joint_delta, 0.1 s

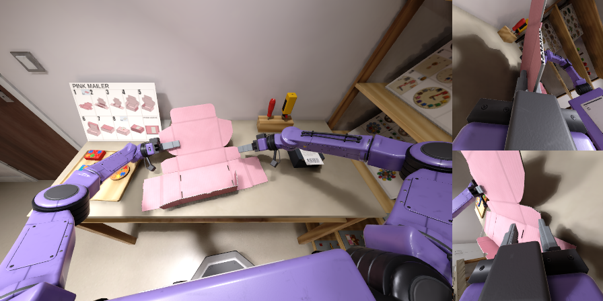R joints 105 61 52 102 -16 -28 -26, 561 -172 86, 36 75 -56, 48 -66 -58, 45. L joints 76 28 66 40 56 -98 -45, 631 128 103, 4 -100 7, -70 3 71, 7. Torso joints 706. Base. Camera 126 -13 618, 63 -11 -77, -17 -99 0

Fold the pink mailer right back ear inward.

R498499502499501502497500 L499501501502502500504494
